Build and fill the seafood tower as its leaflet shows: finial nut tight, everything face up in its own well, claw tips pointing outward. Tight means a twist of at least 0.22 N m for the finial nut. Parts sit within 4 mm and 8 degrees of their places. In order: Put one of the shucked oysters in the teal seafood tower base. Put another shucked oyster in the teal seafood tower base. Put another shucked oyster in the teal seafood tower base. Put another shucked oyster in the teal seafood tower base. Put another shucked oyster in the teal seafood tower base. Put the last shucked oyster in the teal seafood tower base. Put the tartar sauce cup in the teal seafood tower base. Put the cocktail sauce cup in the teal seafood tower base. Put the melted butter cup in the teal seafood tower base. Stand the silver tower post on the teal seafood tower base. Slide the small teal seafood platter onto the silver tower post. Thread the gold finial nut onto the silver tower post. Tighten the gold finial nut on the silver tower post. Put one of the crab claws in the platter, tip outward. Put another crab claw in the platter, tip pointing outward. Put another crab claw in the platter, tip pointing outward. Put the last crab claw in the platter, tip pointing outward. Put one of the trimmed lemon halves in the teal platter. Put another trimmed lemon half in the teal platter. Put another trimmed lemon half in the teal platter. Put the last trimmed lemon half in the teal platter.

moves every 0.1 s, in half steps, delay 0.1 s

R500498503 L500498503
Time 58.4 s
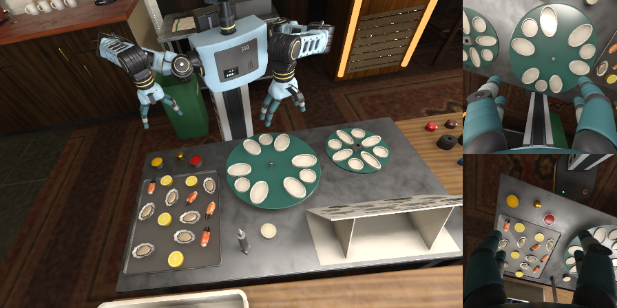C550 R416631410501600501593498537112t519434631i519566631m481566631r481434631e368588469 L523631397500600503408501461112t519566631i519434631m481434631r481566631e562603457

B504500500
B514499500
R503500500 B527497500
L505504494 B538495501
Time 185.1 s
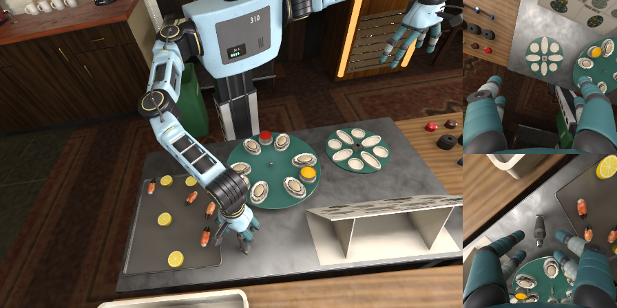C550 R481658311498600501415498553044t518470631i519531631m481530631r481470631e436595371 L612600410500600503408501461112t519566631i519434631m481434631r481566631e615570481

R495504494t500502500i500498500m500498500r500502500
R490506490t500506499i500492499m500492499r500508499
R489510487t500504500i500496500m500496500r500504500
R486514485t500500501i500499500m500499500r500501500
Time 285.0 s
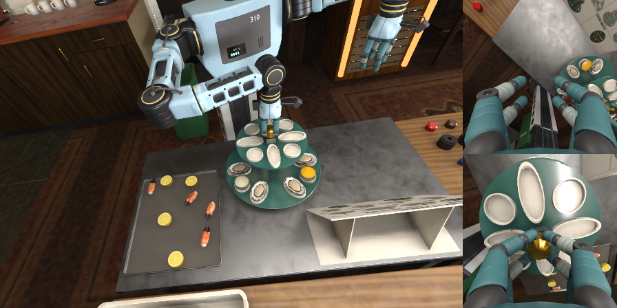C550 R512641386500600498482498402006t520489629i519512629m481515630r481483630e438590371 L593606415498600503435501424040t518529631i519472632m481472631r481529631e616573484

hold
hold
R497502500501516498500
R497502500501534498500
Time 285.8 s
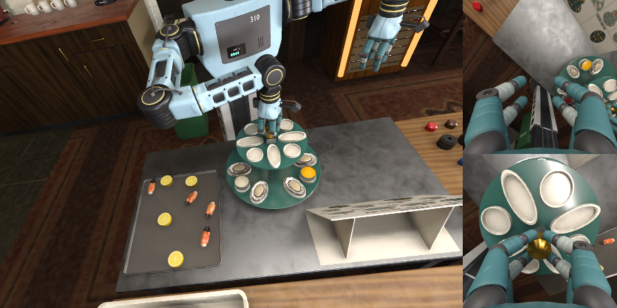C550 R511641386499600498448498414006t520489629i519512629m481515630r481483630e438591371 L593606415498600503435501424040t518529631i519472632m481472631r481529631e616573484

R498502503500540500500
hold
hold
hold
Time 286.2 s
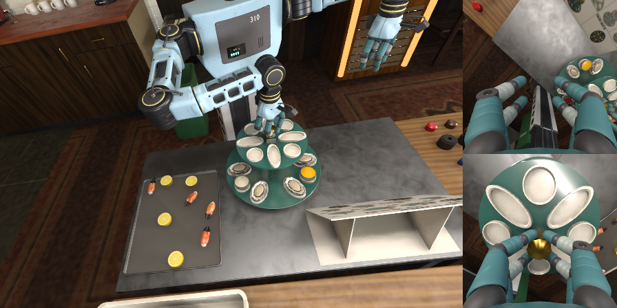C550 R511641386499600499431498428006t520489629i519512629m481515630r481483630e438592371 L593606415498600503435501424040t518529631i519472632m481472631r481529631e616573484

hold
R499502502500516500500
R499502502500534500500
R498502503498558499500
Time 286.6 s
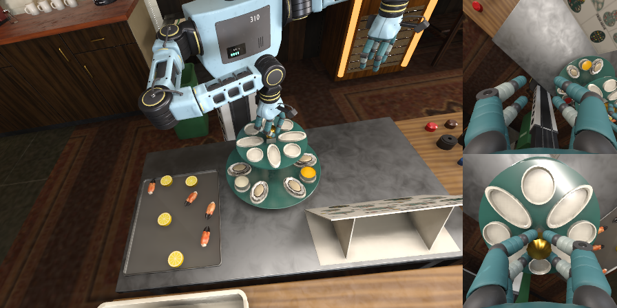C550 R511641386498600499427498432006t520489629i519512629m481515630r481483630e438592371 L593606415498600503435501424040t518529631i519472632m481472631r481529631e616573484

R498502503498570499500
R498502503498570499500
R499502502500560500500
R499502502500540500500
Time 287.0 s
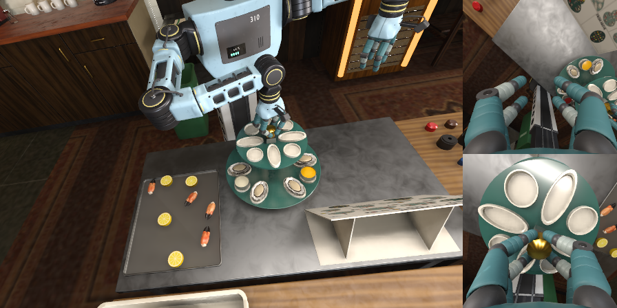C550 R510641387498600499409498459006t520489629i519512629m481515630r481483630e438593371 L593606415498600503435501424040t518529631i519472632m481472631r481529631e616573484

hold
hold
hold
hold
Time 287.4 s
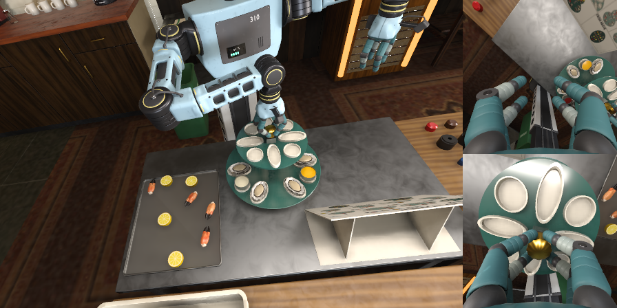C550 R510641387498600499403498476006t520489629i519512629m481515630r481483630e438593371 L593606415498600503435501424040t518529631i519472632m481472631r481529631e616573484

R499502502500516500500
R498502503500534500500
R499502504498558499500
R499502504498572499500
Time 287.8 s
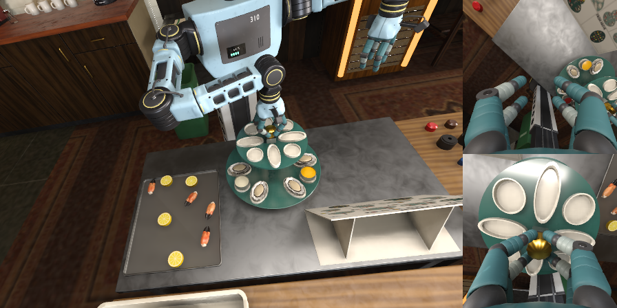C550 R510641387498600500401498484006t520489629i519512629m481515630r481483630e438593371 L593606415498600503435501424040t518529631i519472632m481472631r481529631e616573484

R499502504500570500500
R500500503500560500500
R500500503500540500500
hold
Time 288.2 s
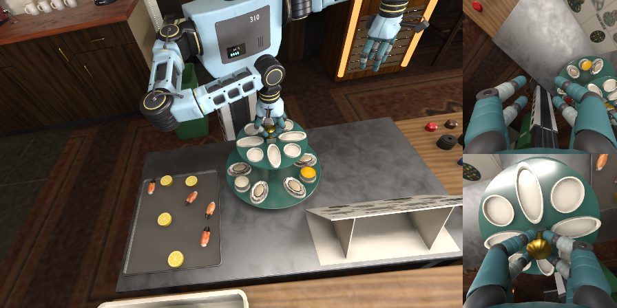C550 R511641388498600500403498523006t520489629i519512629m481515630r481483630e438594371 L593606415498600503435501424040t518529631i519472632m481472631r481529631e616573484

hold
hold
hold
R499502502500516500500
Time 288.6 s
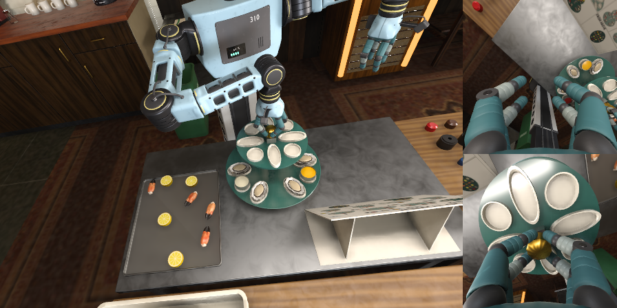C550 R511641388498600500405498532006t521489629i519512629m481515630r481483630e438595371 L593606415498600503435501424040t518529631i519472632m481472631r481529631e616573484

R499502502500534500500
R499502502500556500500
R499500502500570500500
R499500502498570499500
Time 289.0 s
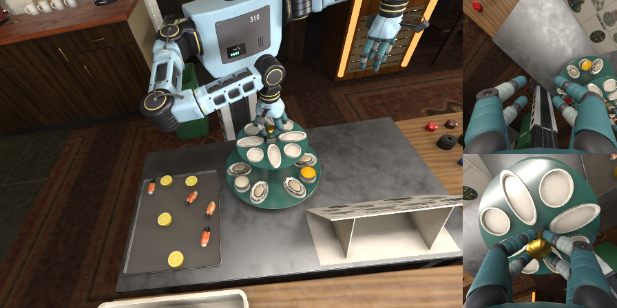C550 R511641388498600501412498547006t520489629i519512629m481515630r481483630e438595371 L593606415498600503435501424040t518529631i519472632m481472631r481529631e616573484

R497500500498562499500
R497500500500540500500
hold
Rt498514493i500475486m500473485r500528486
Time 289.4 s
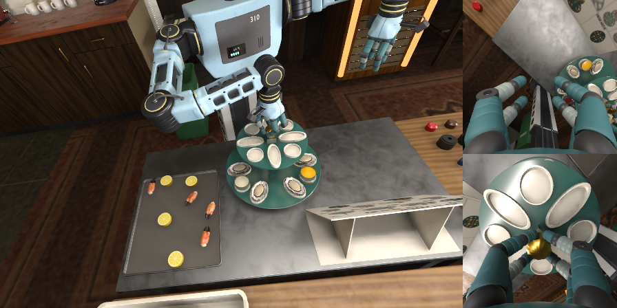C550 R511641388499600501434498575006t521489629i519512629m481515630r481483630e438596372 L593606415498600503435501424040t518529631i519472632m481472631r481529631e616573484

R499500502t498510496i500481491m500479490r500522490
hold
Rt498511495i500479489m500477489r500524489
R499500502500510500500t498514492i500474485m500473485r500528485
R499500502500526500500t498516491i500472483m500470482r500531483
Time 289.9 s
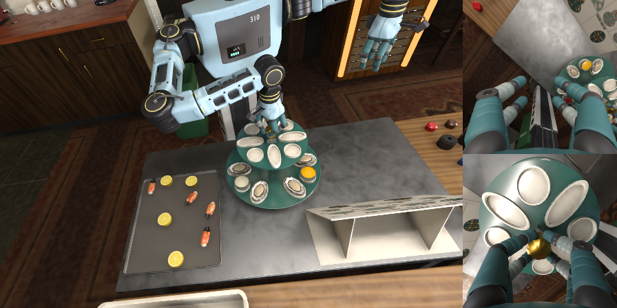C550 R511641388499600501436498577007t520489629i519512629m481515630r481483630e438596372 L593606415498600503435501424040t518529631i519472632m481472631r481529631e616573484

R499500502500546500500t498514493i500475486m500473485r500528486
R499500502498566499500t498510496i500481490m500479490r500522490e500500500
R499500502498572499500
R499500502500568500500t498511495i500479489m500477489r500524489
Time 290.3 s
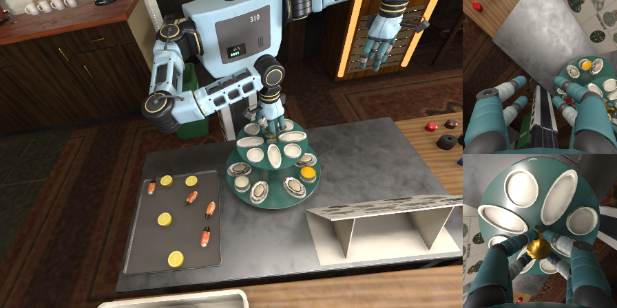C550 R512641388499600502460498591007t520489629i519512629m481515630r481483630e438596372 L593606415498600503435501424040t518529631i519472632m481472631r481529631e616573484

R499500502500550500500t498513494i500476487m500474487r500527487
Rt498512494i500478488m500476488r500525488
R499500502500512500500t498510496i500481491m500479490r500522490
Rt498512494i500478488m500476488r500525488
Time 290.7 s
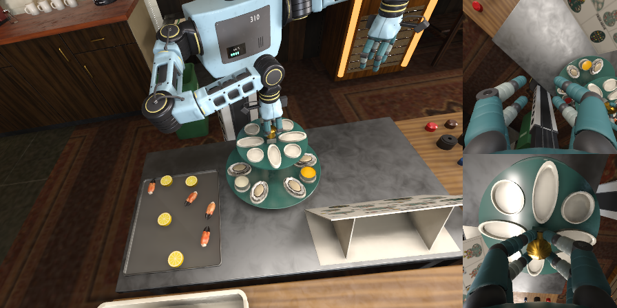C550 R512641389500600501485499599007t520489629i519512629m481515630r481483630e438597372 L593606415498600503435501424040t518529631i519472632m481472631r481529631e616573484

Rt498510496i500481491m500479490r500522490
hold
R497500500500502500500
R497502500500516500500t498511495i500479489m500477489r500524489
R497502500500536500500t498510495i500481490m500479490r500522490
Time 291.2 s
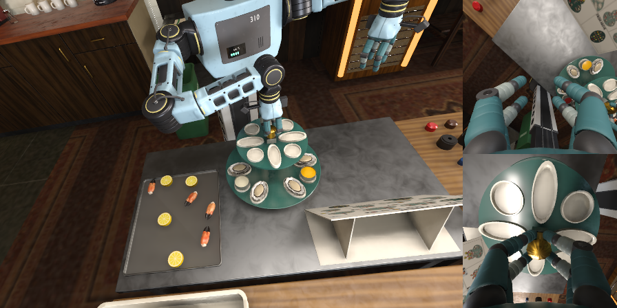C550 R512641389500600502487498599007t520489629i519512629m481515630r481483630e438597372 L593606415498600503435501424040t518529631i519472632m481472631r481529631e616573484

R499502502500558500500t498511495i500479489m500477489r500524489
R499502502500572500500t498513494i500476487m500474487r500527487
R499502502500572500500t498515492i500473484m500471484r500530484
R497502500500562500500t498516492i500472483m500470483r500531483
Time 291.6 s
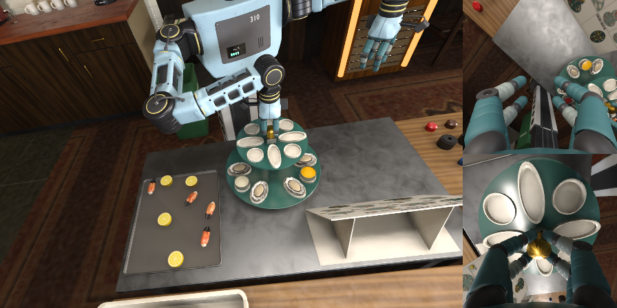C550 R513641389500600502519498598007t520489629i519512629m481515630r481483630e438598372 L593606415498600503435501424040t518529631i519472632m481472631r481529631e616573484

R497502500500540500500
hold
hold
hold
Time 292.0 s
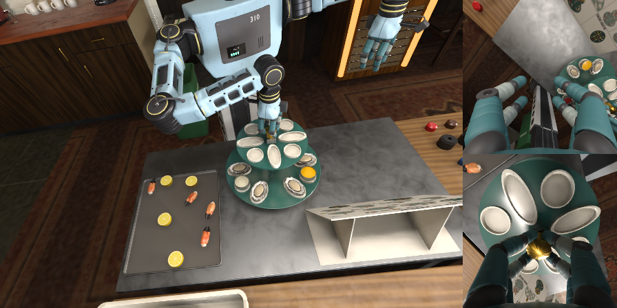C550 R513641388501600502541498591006t520489629i519512629m481515630r481483630e438599372 L593606415498600503435501424040t518529631i519472632m481472631r481529631e616573484

hold
R498500499500518500500
R498500499500536500500
R497500500500558500500
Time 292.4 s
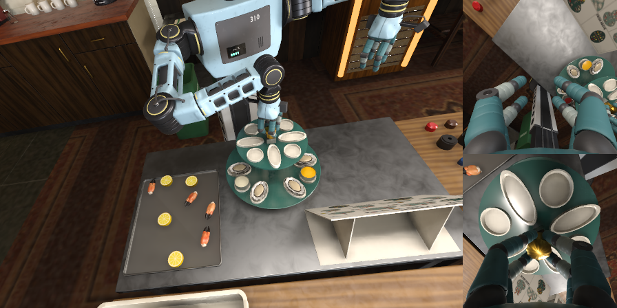C550 R513641388501600501545498589006t520489629i519512629m481515630r481483630e438599372 L593606415498600503435501424040t518529631i519472632m481472631r481529631e616573484

R499500502500570500500
R499500502500570500500
R499498502502562501500
R499498502502540501500
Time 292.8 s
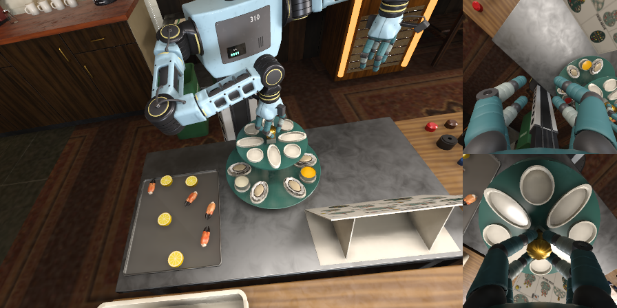C550 R513641388501600501575498566006t520489629i519512629m481515630r481483630e438600373 L593606415498600503435501424040t518529631i519472632m481472631r481529631e616573484

Rt498511495i500480489m500477489r500524489
Rt498510496i500481491m500479490r500522490
R497500500500502500500
hold
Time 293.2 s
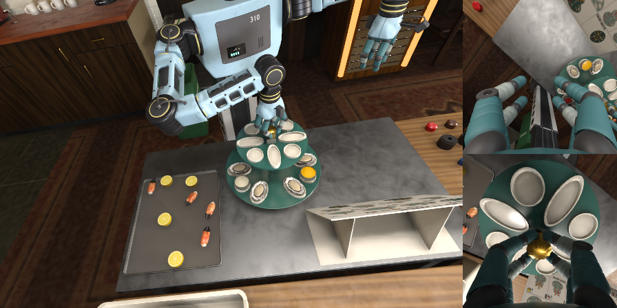C550 R514641388501600501583498556007t520489629i519512629m481515630r481483630e439601373 L593606415498600503435501424040t518529631i519472632m481472631r481529631e616573484

hold
R497498500t499508497i500484492m500482492r500519492
R497496500500496500500t499498500i500497498m500494497r500507497
R497496500500478500500t499486502i500512501m500509500r500492500
R497496500500456500500t499482502i500518502m500515501r500487501
R497498500500430500500t499482501i500519501m500516501r500486501
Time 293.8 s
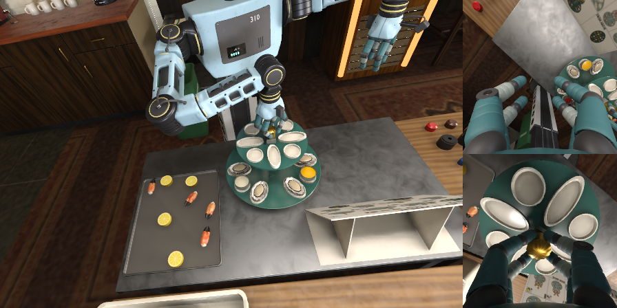C550 R513641388501600501581499558013t520485630i519514630m481516630r481481630e439600373 L593606415498600503435501424040t518529631i519472632m481472631r481529631e616573484

R497500500500408500500t499490501m500511501r500491501
R496500502500390500500t499497500i500505500m500504500r500496500
R496498502500378500500
R498500503500372500500i500499500r500501500
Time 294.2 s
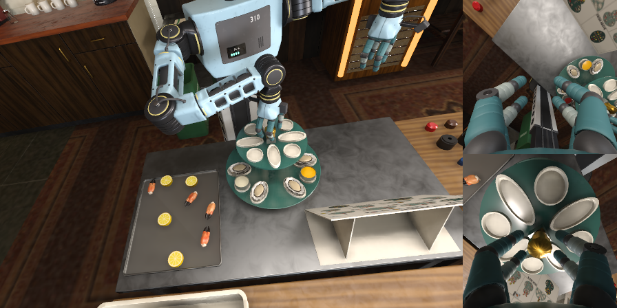C550 R513641388500600502545498589047t519468631i519532631m481531631r481469631e438599372 L593606415498600503435501424040t518529631i519472632m481472631r481529631e616573484

R499500502500370500500t500501500i500499500r500501500
R497500500500370500500i500499500
R496500502501370498500
R496498502501370498500
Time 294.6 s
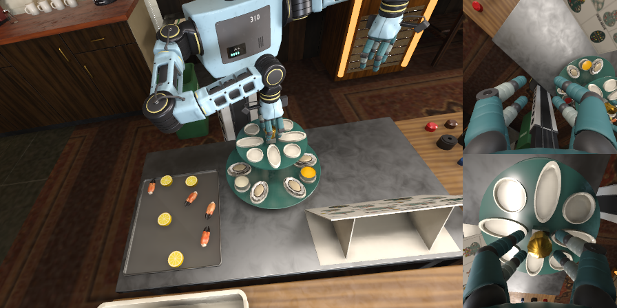C550 R512641388499600501472498596045t518470631i519531631m481530631r481470631e438597372 L593606415498600503435501424040t518529631i519472632m481472631r481529631e616573484

R497498500501370498500
R497498500498370499500
R497500500498370499500
R497498500500370500500
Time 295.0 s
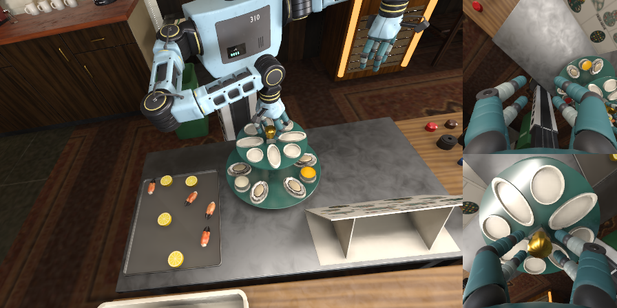C550 R511641388498600501414498551044t518470631i519530631m481530631r481470631e438595371 L593606415498600503435501424040t518529631i519472632m481472631r481529631e616573484

R499498502500370500500
R498498503500370500500
R496500502500370500500
R496500502500370500500
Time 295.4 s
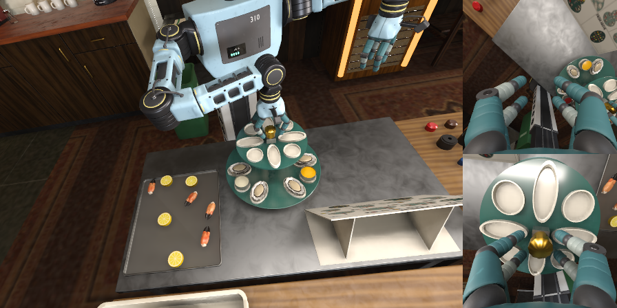C550 R511641387498600500403498477044t518470631i519530631m481530631r481470631e438593371 L593606415498600503435501424040t518529631i519472632m481472631r481529631e616573484

R497498500501370498500
R499498502501368498500
R499498502501368498500
R496500502500370500500
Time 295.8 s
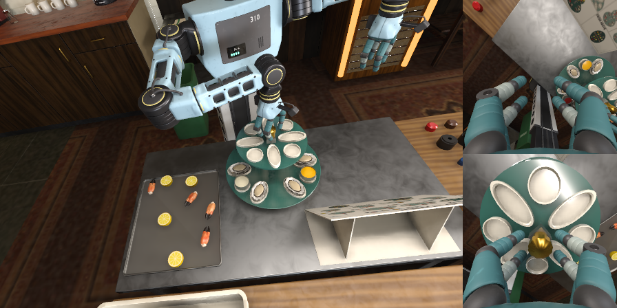C550 R511641386499600499445498417044t518470631i519530631m481530631r481470631e438591371 L593606415498600503435501424040t518529631i519472632m481472631r481529631e616573484

R496500502500370500500
R496500502500370500500
R499498502500370500500
R499498502500370500500
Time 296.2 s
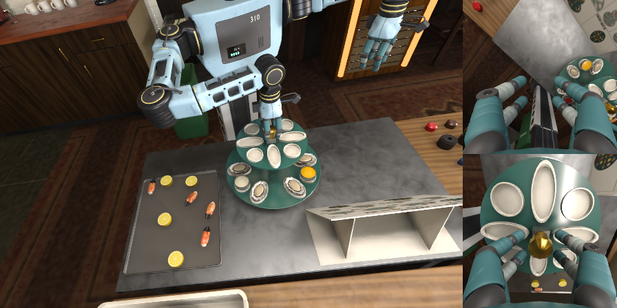C550 R512641386500600498518499402044t518470631i519530631m481530631r481470631e438590371 L593606415498600503435501424040t518529631i519472632m481472631r481529631e616573484

R497500500500370500500
R497500500501376498500
R497500500501384498500
R497498500500402500500
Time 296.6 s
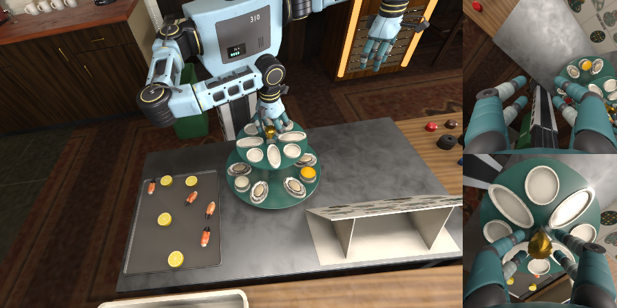C550 R513641386501600499580499440044t518470631i519530631m481530631r481470631e437589370 L593606415498600503435501424040t518529631i519472632m481472631r481529631e616573484

R497498500500420500500
R499498502500450500500
R499500502500474500500
hold
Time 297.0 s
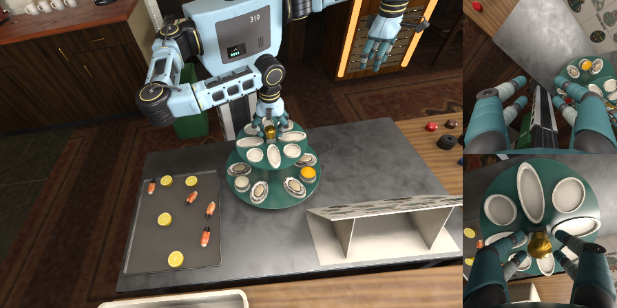C550 R513641387502600500599498486044t518470631i519530631m481530631r481470631e437588370 L593606415498600503435501424040t518529631i519472632m481472631r481529631e616573484

Rt500505500i500495500m500495500r500505500
hold
R496498502t500505500i500495500r500505500
Rt500505500i500495500m500495500r500505500
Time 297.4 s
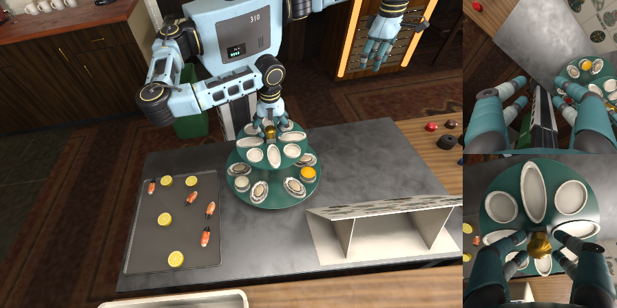C550 R514641387502600500599498490037t518474631i519527631m481527631r481474631e438588370 L593606415498600503435501424040t518529631i519472632m481472631r481529631e616573484

Rt500505500i500495500m500495500r500505500
Rt500505500i500495500r500505500
Rt500505500i500495500m500496500r500505500
Rt500505500i500495500m500496500r500505500
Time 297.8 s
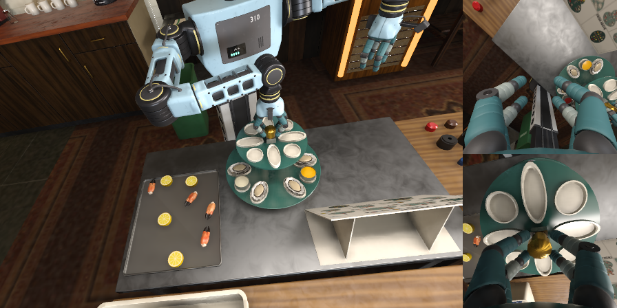C550 R513641387502600500599498489027t518479631i519522631m481522631r481478631e437588370 L593606415498600503435501424040t518529631i519472632m481472631r481529631e616573484

Rt500505500i500495500m500496500r500505500
Rt500505500i500495500m500496500r500501500
Rt501500500i500495500m500496500r500499500
Rt500504498i500494498m500494498r500507498
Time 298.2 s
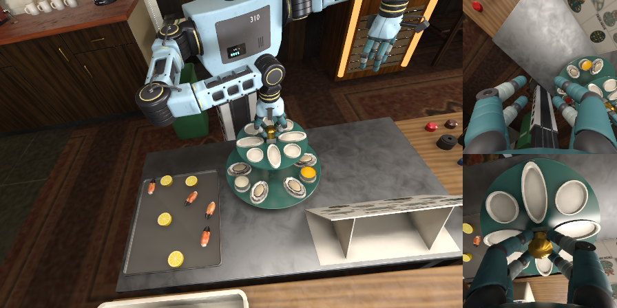C550 R513641387502600500599498489017t518484631i519517631m481519631r481482631e437588370 L593606415498600503435501424040t518529631i519472632m481472631r481529631e616573484

Rt500513494i500482492m500481492r500522491
Rt500521490i500473485m500472486r500532484
Ri500473485m500472486
Ri500473485m500472485
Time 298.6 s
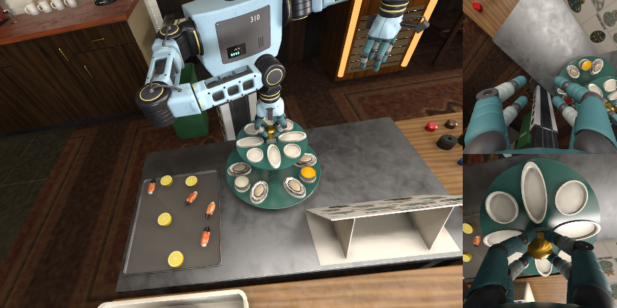C550 R513641387501600500599499489009t520489629i519514630m481516630r481484631e437588370 L593606415498600503435501424040t518529631i519472632m481472631r481529631e616573484

Rm500472485r500530484
R499498502500508500500t498515492i500472484m500471484r500531482
R499500502500524500500
R499500502500542500500t498516492i500472483m500470483r500532482
R497502500500560500500i500471483r500532481
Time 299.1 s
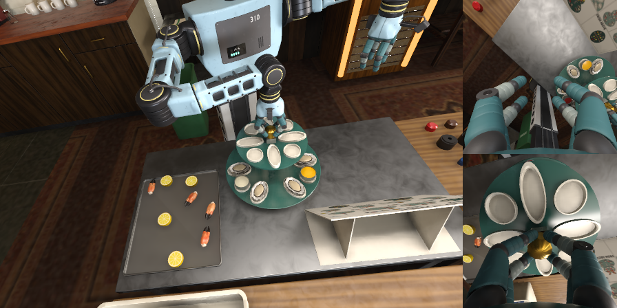C550 R513641387501600500599499485007t520490628i519513630m481516630r481484631e438588370 L593606415498600503435501424040t518529631i519472632m481472631r481529631e616573484

R497502500501566498500
R497502500501562498500
R497504500500546500500
R497504500500526500500
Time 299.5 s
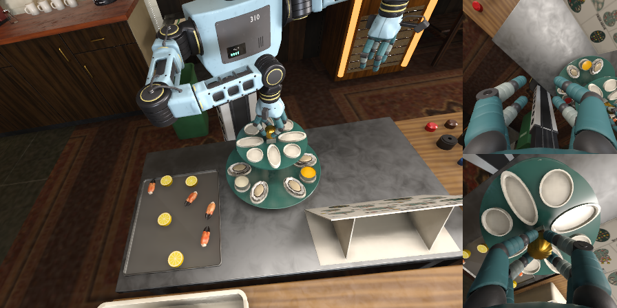C550 R513641386502600499588498452006t520490628i519513630m481516630r481484630e437589370 L593606415498600502435501424040t518529631i519472632m481472631r481529631e616573484

hold
hold
hold
hold
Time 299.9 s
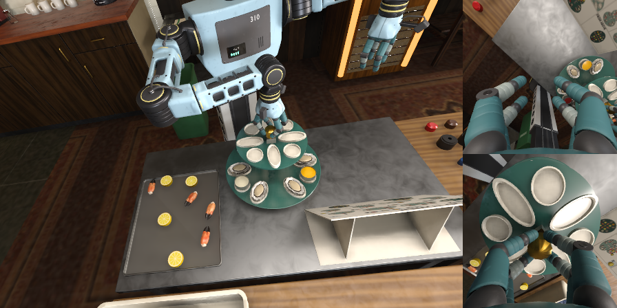C550 R513641386501600499582498442006t520490628i519513630m481516630r481484630e438589370 L593606415498600503435501424040t518529631i519472632m481472631r481529631e616573484

R497504500500514500500
R497504500500532500500
R497504500500552500500
R496504502501564498500
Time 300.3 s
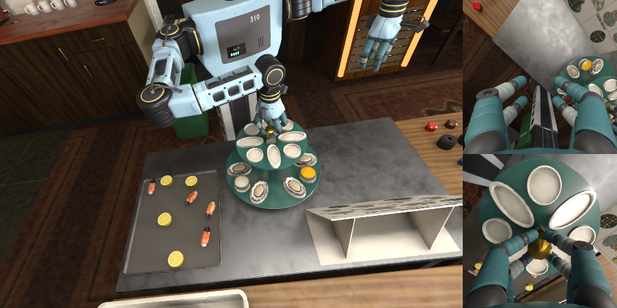C550 R513641386501600499575498434006t520490628i519513630m481516630r481484630e438589370 L593606415498600503435501424040t518529631i519472632m481472631r481529631e616573484

R497504500501564498500
R497504500500556500500
R497504500500536500500
hold
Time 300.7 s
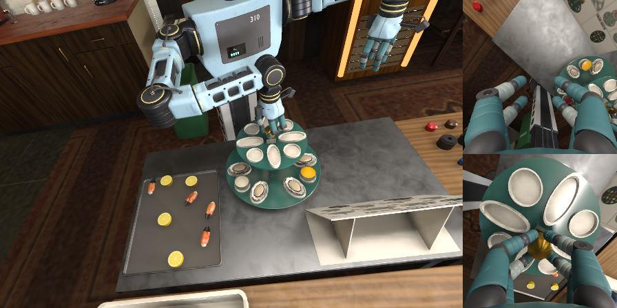C550 R513641386501600498548498412006t520490628i519513630m481516630r481484630e438590371 L593606415498600503435501424040t518529631i519472632m481472631r481529631e616573484

hold
hold
hold
R497504500500516500500
